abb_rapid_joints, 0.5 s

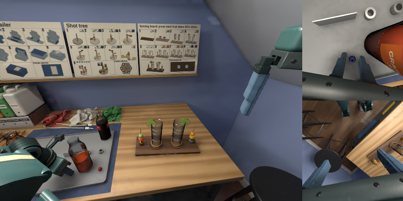R joints 120 29 -72 100 -55 115 -97, 337 -101 406, 0 0 -100, 0 100 0, 110. L joints 85 129 -113 133 68 -54 -161, 199 476 23, 25 4 -97, 18 -98 0, 29. Torso joints 437. Base. Head 26 29. Camera 111 40 512, 79 38 -48, 43 -90 0
T_ROB_R: MoveAbsJ [120.3,29.4,-71.9,100.1,-55.0,114.7,-97.1], vmax, fine, tool0;
T_ROB_R: g_MoveTo 110.0;
T_ROB_L: MoveAbsJ [85.3,129.0,-113.2,133.2,68.0,-54.3,-160.5], vmax, fine, tool0;
T_ROB_L: g_MoveTo 28.8;
Set_torso [436.7];
Set_base [0.0,0.0,0.0];
Set_head [25.8,28.6];

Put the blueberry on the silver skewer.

T_ROB_L: MoveAbsJ [85.3,129.1,-113.2,133.2,68.0,-54.3,-160.6], vmax, fine, tool0;
T_ROB_L: g_MoveTo 7.8;
